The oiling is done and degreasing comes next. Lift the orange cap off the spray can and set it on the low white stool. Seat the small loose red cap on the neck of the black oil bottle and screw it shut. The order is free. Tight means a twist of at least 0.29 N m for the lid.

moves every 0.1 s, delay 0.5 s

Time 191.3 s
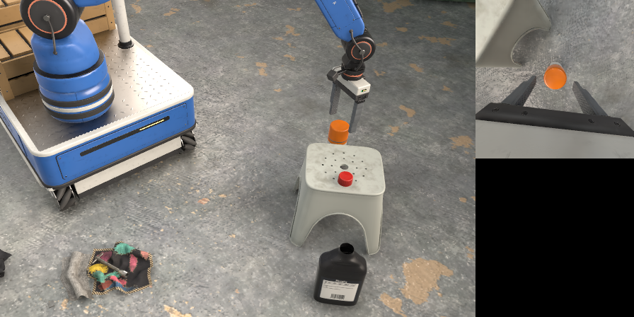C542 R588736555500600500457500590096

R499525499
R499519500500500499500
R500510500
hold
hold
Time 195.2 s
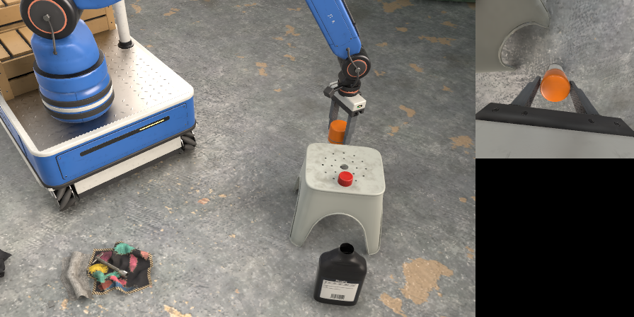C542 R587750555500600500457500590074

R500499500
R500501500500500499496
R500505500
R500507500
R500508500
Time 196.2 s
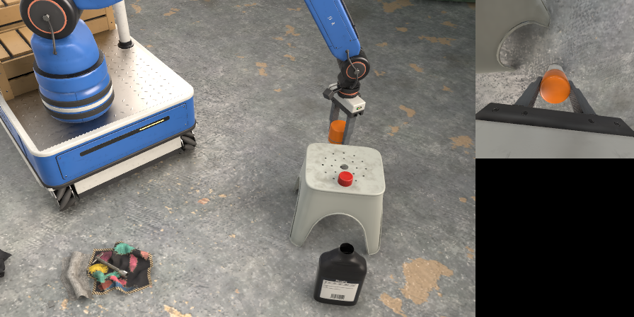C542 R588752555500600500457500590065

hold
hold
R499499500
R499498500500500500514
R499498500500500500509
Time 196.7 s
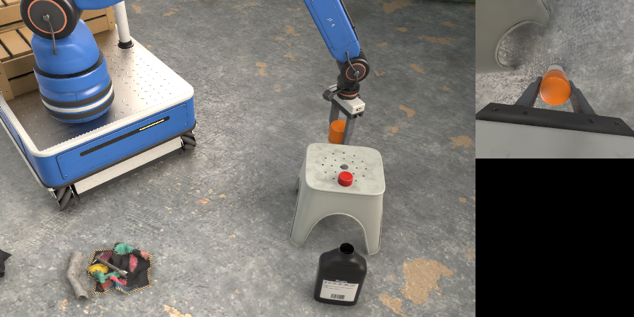C542 R587753555500600500457500590065

hold
R500497500
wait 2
R500497500500498500500
R500493500500492500500
R500488500500486500500
R500489500500486500500
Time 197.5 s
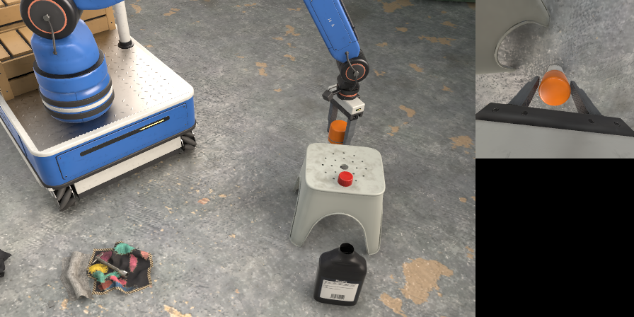C542 R587753555500600500457500590074

R500494500500490500500
R499499500500495500500
R500499500500498500500
hold
R500498500
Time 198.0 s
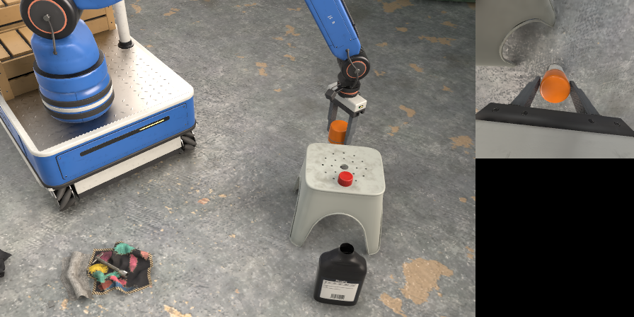C542 R587750555500600500445500584074

R499498500500500500488
hold
hold
hold
R500498500
R500501500
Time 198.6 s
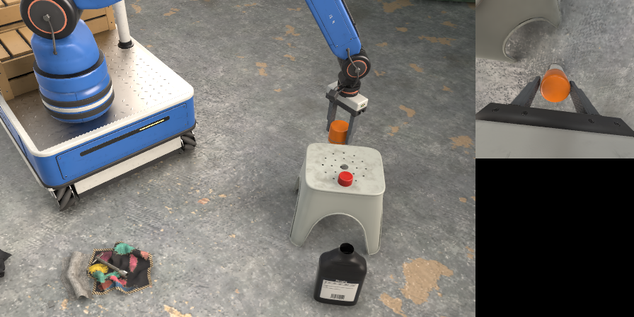C542 R587750555500600500440500580074

R500505500500500500496
R500507500
R500509500
hold
hold
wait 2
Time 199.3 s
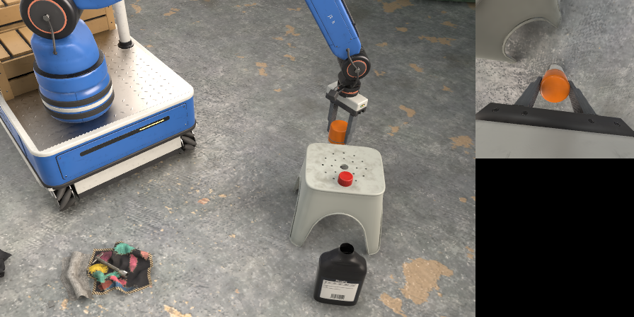C542 R587750555500600500440500580065

R499499500
R499498500500500499514
R500498500500500500508
hold
hold
hold
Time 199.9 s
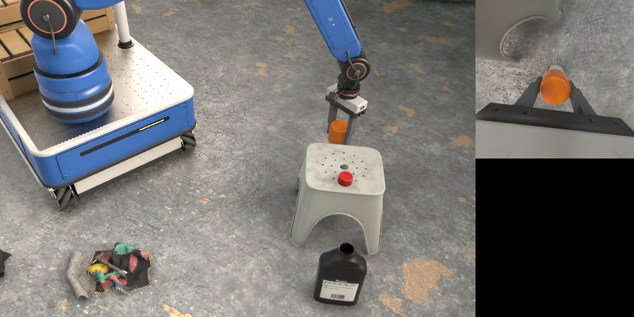C542 R587752555500600500440500580066

R500497500
R500495500500499499500
R499490499500493499500
R498485499500486500500
R498487499500486500500
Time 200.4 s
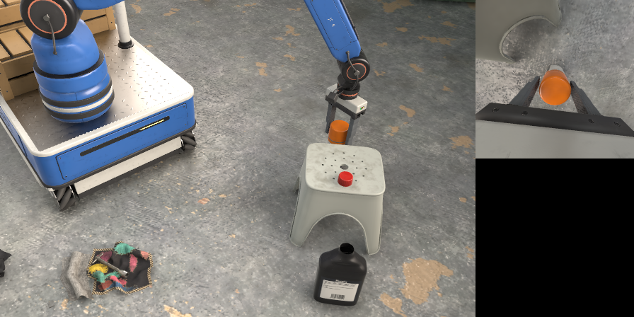C542 R587753555500600500440500580074

R499493500500489500500
R500498500
hold
hold
R500498500500500500489
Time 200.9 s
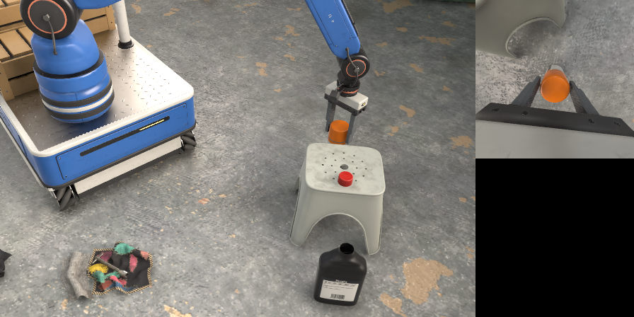C542 R587749554500600500430500572074

hold
hold
hold
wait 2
R500498500500500500497
R500501500
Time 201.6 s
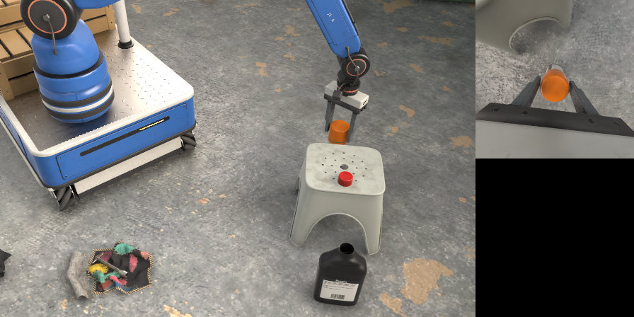C542 R587749554500600500425500567074

R500505500
R499508500
R499511499
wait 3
R498508500502500498490
R498508500504500496500
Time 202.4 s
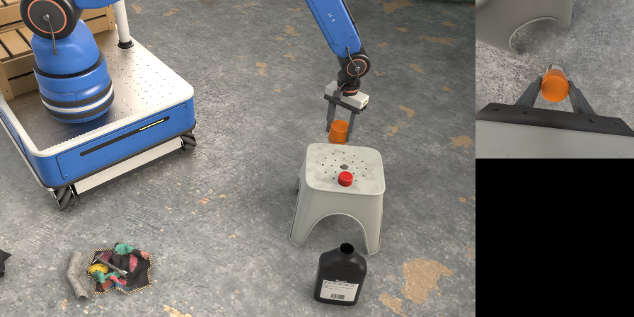C542 R587749554500600500425500567065

R499508500506500495500
R499508499506500496500
R498508500505500496500
R498506500505500496500
R498500500
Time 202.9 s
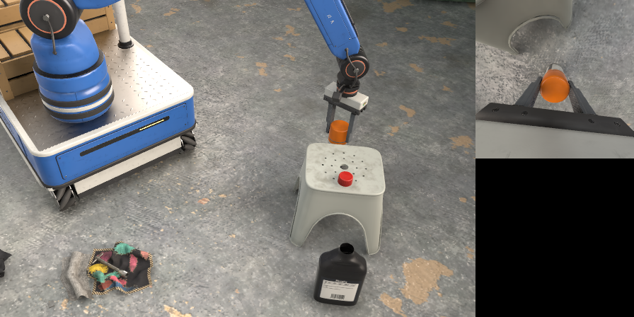C542 R587750554503600502425500567065

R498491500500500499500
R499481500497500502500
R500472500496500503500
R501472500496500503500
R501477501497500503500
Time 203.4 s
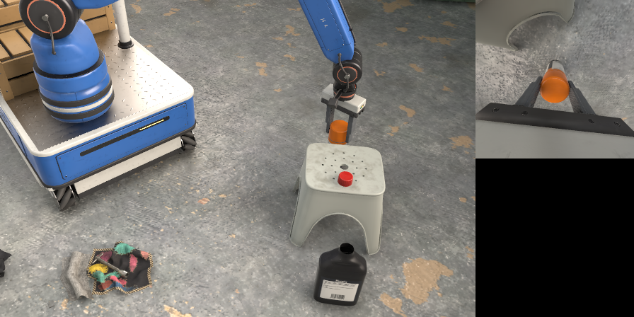C542 R587749554508599510425500566064

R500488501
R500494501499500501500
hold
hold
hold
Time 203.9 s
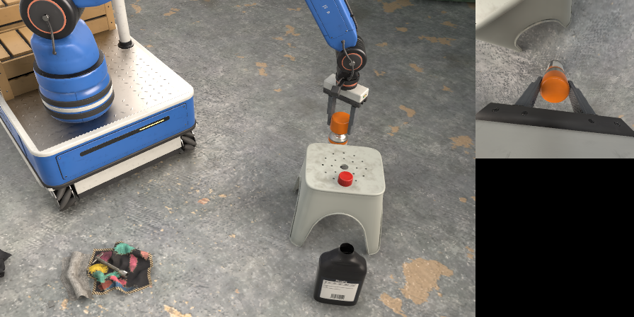C542 R587739554504600504425500566065

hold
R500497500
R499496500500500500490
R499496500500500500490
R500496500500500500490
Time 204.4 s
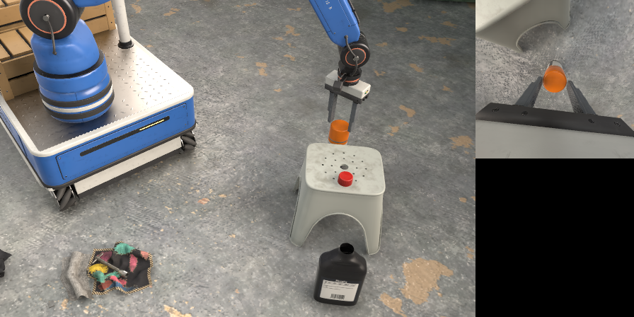C542 R587738555503600504425500566065

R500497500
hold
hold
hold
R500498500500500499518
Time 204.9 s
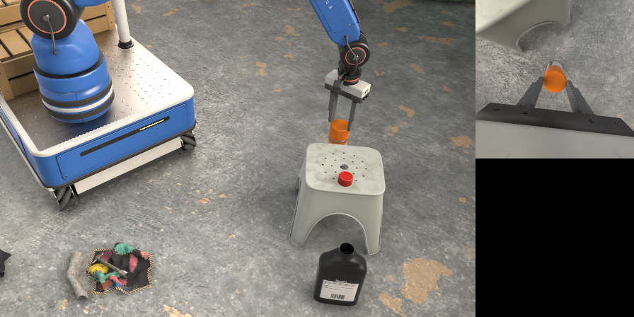C542 R587738555503600504425500566060

hold
hold
hold
R499502500499500501500
R499512499497500503500
R499519499496500503500
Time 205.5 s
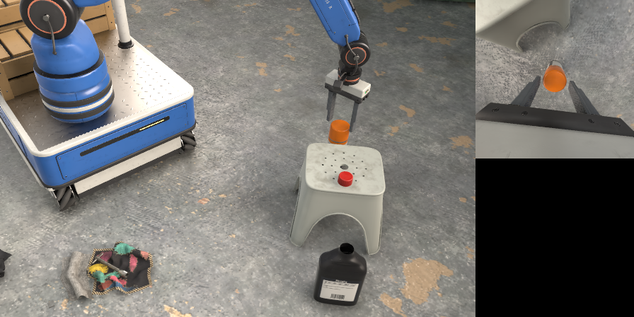C542 R587738555504600504425500566078

R500519499
R500513499
R500506500500500500500
hold
R500497500
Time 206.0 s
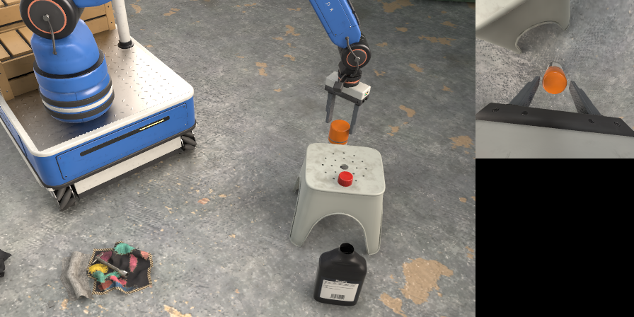C542 R587743554500600500425500566078

R500497500500500500460
R500497500500500500460
R500498500500500500460
hold
R499498500500500500490
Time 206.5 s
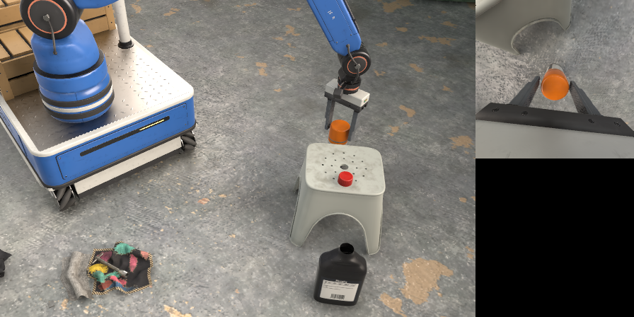C542 R587747554500600500425500567078

R499498500500500500490
R500494500500500500490
R500485500
R500476500
R500470500
R500473500
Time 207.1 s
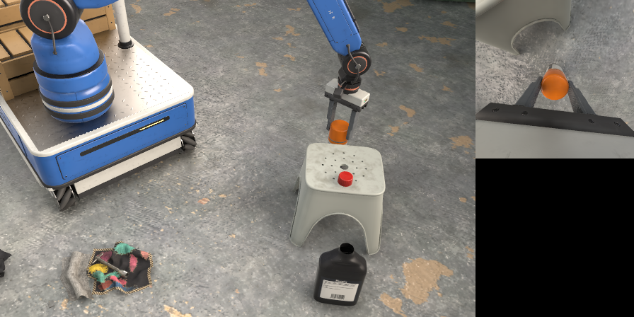C542 R587747554500600500425500566064

R500483500
R499494500
hold
hold
R499485494500498499500
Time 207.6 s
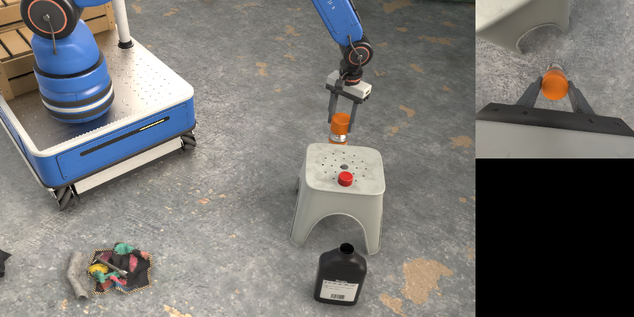C542 R587736554500600500425500566064

R498474486500496499500
R496468472500495500500
R494474460500494501500
R492479451500494500500
R492483448500494500500
R492485447500495500500
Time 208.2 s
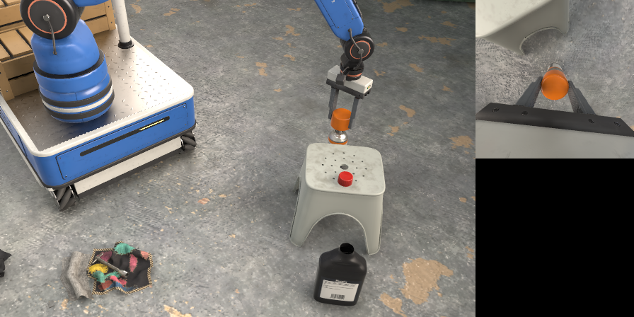C542 R587731552501600500424501564064

R492486447500495500500
R492487447499494500500
R492490449499494500500
R493500457499495500500
R495510467500495500500
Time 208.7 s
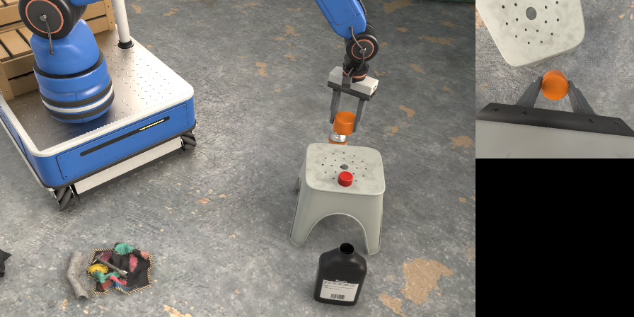C542 R583721528500600501417500556064

R497515481
R498511492
R499505498
hold
hold
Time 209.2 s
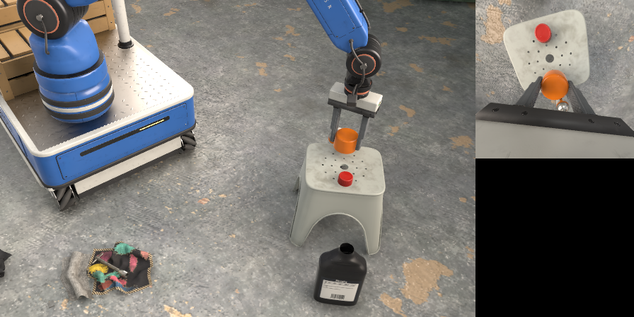C542 R579720504500600500412500548064

hold
hold
hold
hold
R501497502
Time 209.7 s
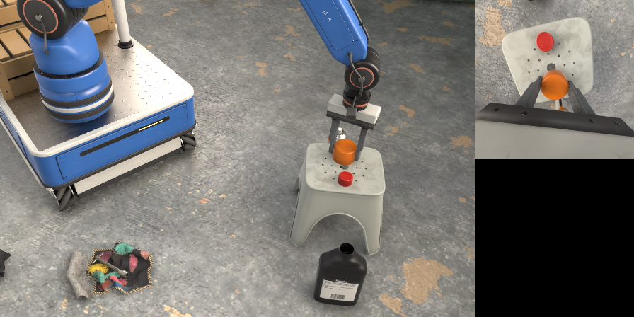C542 R579724502500600500412500547064

hold
hold
hold
R499498500500500500514
R499498500500500500506
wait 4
R500491500
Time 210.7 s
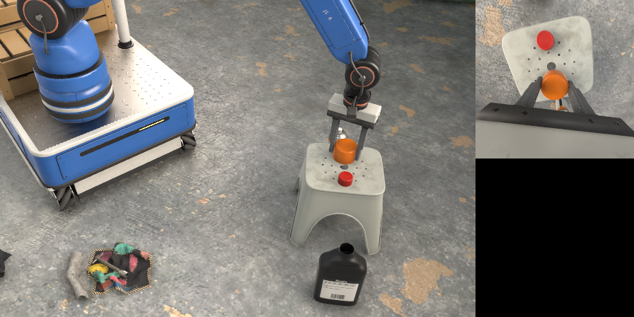C542 R579724503500600500412500547064

R500479500500499500500
R500466497500497500512
R499457491500495500500
R497463479500495500500
R495480464500494500500
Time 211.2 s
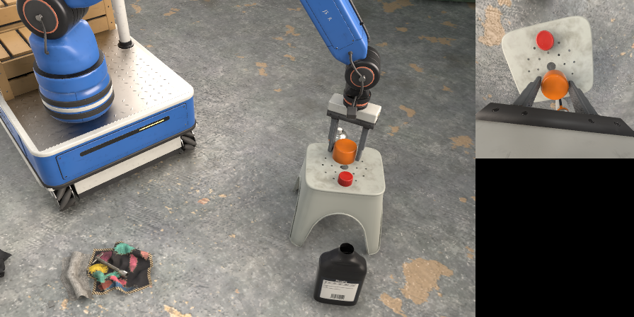C542 R579723503500600500412500547070

R494498454500493500500
R494505451500493500500
R495510461500494500500
R496515476499494500500
R498513490499495499500
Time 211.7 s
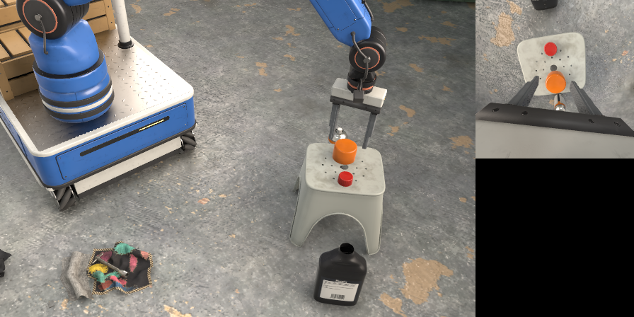C542 R578708497500600500409500541082

R500505497
hold
R500498500
hold
hold
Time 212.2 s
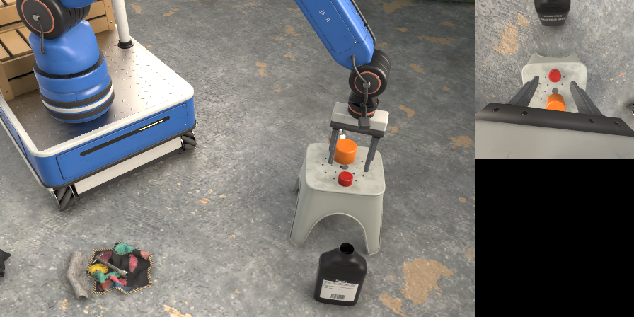C542 R576714478500600500404500529082

R499497500
hold
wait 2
R500512499500500500472
R499525499
R499529500
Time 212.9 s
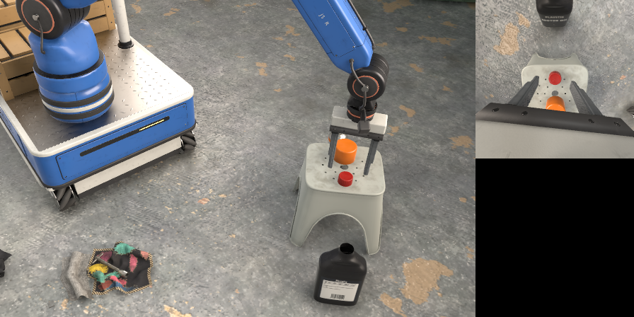C542 R576715478500600500404500529082

R500519500500500500500
R500510500
hold
hold
R499498500500500500460
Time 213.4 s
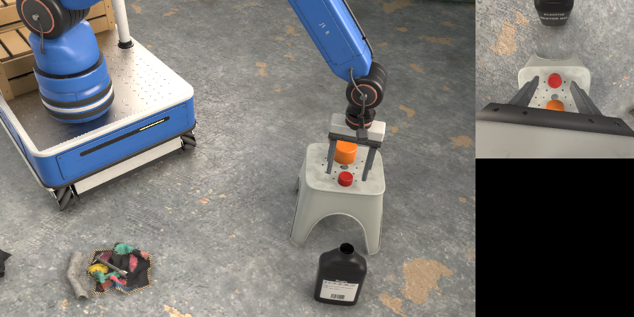C542 R576722477500600500404500529082

R499498500500500500460
R499498500500500500490
R500498500500500500490
R500497500500500500490
R500489501
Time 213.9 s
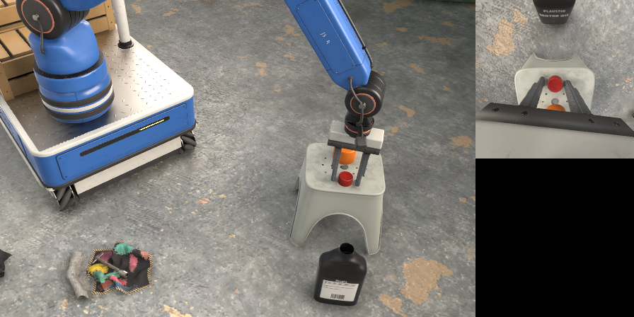C542 R576726477500600500404500529038

R500480501
R500473500
R499472499
R500480500
hold
hold
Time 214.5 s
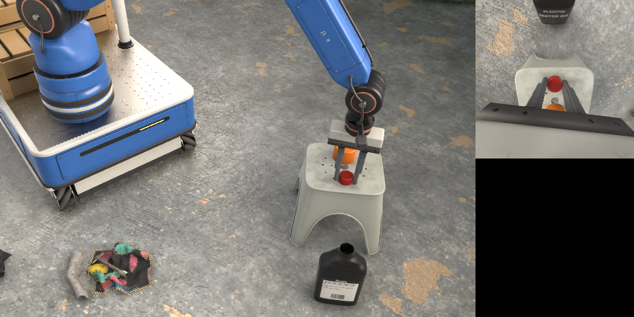C542 R576723478500600500404500529038

hold
hold
hold
R499497499
hold
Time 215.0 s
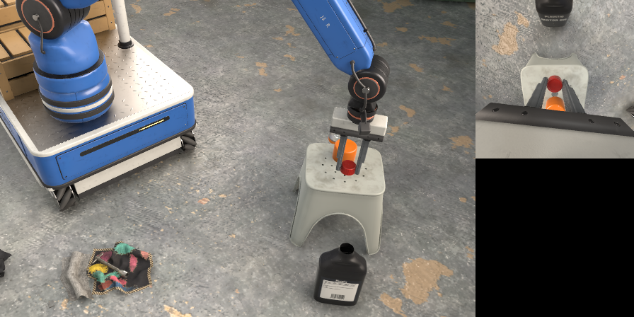C542 R576716478499600500404499529038

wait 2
R497498485500495499500
R495499469500491499500
R493500453501489500500
R493500448500489500500
R492500443499489500500
R491500443499489500500
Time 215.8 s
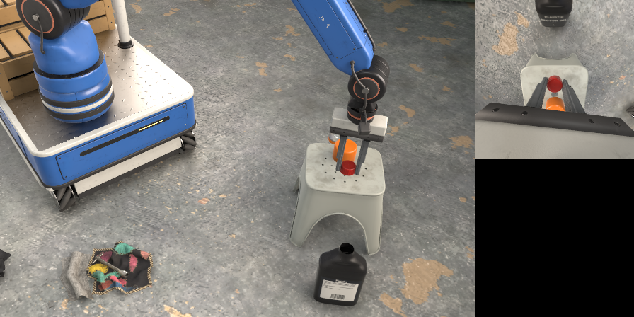C542 R576716477499600500404499529038

R492501442500489500500
R493501442500489499500
R493505446499489499500
R493507452499490499500
R495512468499492500500
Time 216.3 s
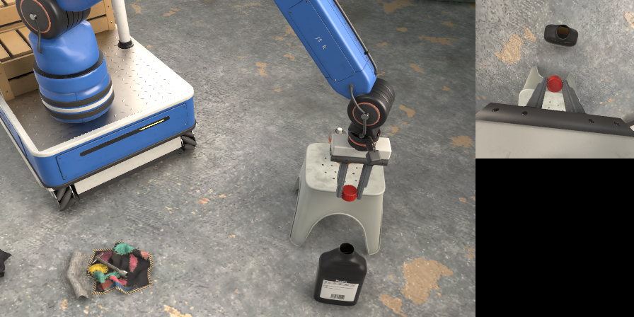C542 R572717452499600500400499509038

R497513484499494500500
R500508496499496500500
hold
R500497500
hold
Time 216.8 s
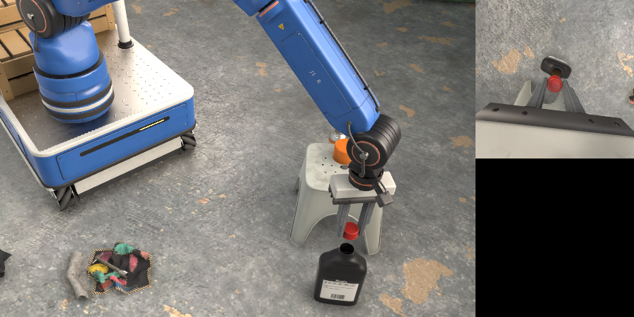C542 R568721424500600501401500489038

hold
hold
hold
R501498502
hold
hold
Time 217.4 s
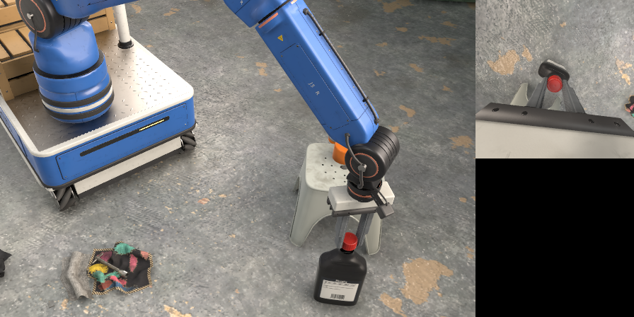C542 R567724422500600500401500486038

hold
R500499500
R499500500
R499504500
R499507500
R500506500
R500501500
hold
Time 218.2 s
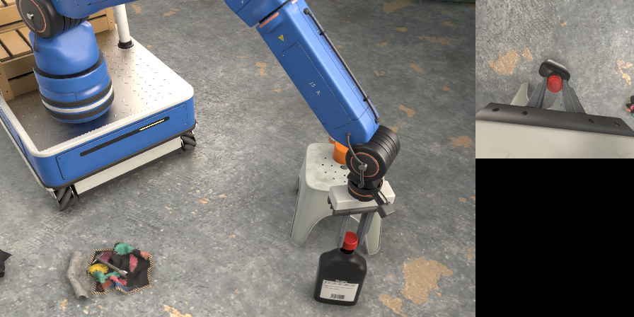C542 R568724423500600500401500486038

hold
hold
hold
R499498499
hold
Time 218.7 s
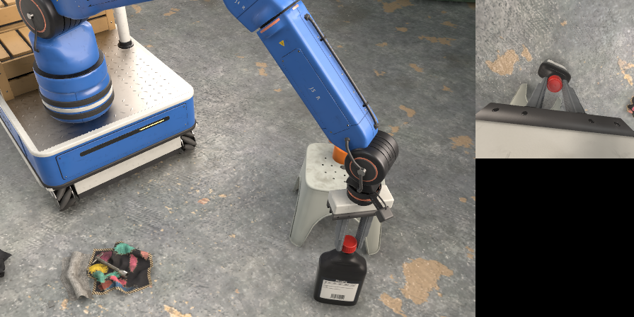C542 R568727423500600500401500486038

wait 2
R499502500
R499506500
R499508500
R499506500500503500500
R499502500500513500500
R499502500500525500500
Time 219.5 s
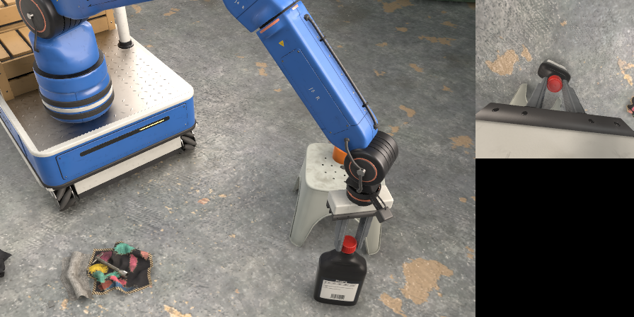C542 R567727423500600500401500486038

R499503500500539500500
R499503500499550500500
R499503500499556500500
R499503500499557500500
R499503500499557500500
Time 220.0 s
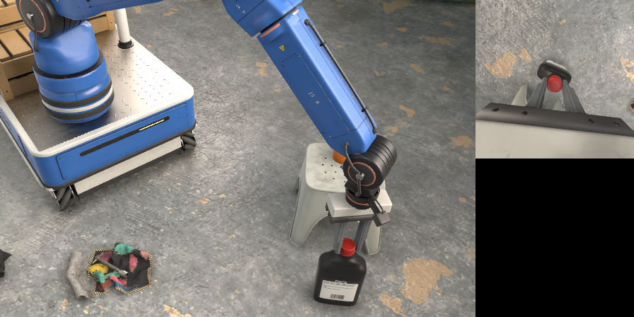C542 R567729423500600500400500497038

R499503500499557500500
R499503500499557500500
R499503499499557501500
R499503499499557501500
R499503499499557501500
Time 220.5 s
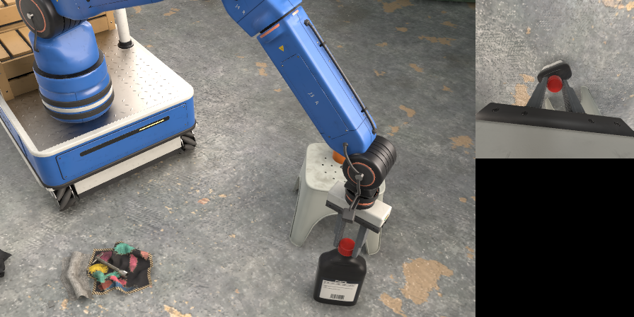C542 R567730423500600500436500577038

R499503500499557501500
R499503500499557501500
R499503499499557501500
R499503499499557501500
R499503499499557501500
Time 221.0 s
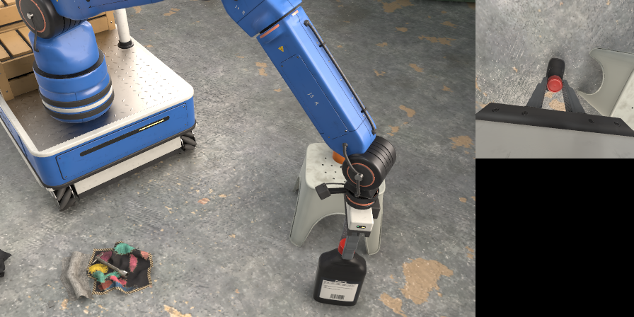C542 R567730423500600501520499598038

R499503500499557502500
R499503500499557502500
R499502500499555501500
R499502500500547501500
R499501500500536501500
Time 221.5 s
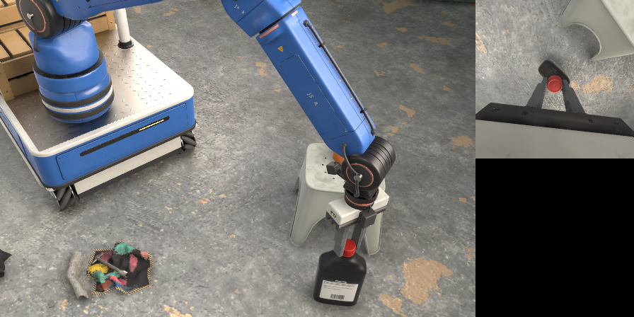C542 R567730423501600501593499535038

R499501500500520501500
R499500500500508501500
hold
hold
R499500500500500501514
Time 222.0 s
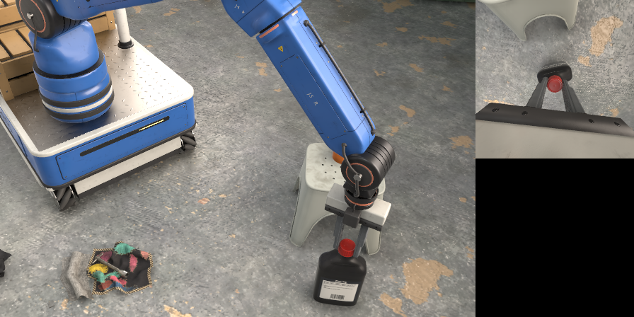C542 R568730423501600500583499445038

R499500500500500501510
hold
R499500500
hold
hold
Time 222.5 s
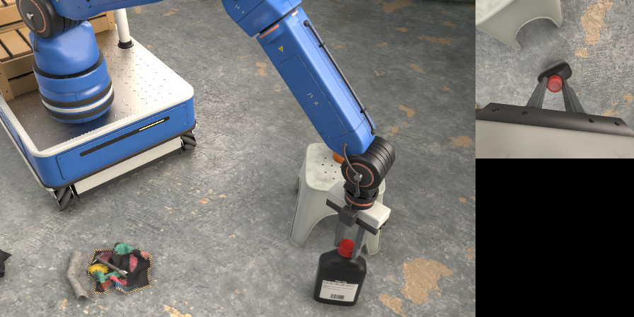C542 R568730423501600500572499430038

R500495500
R500486500
R500477499
R500479499
R499488500
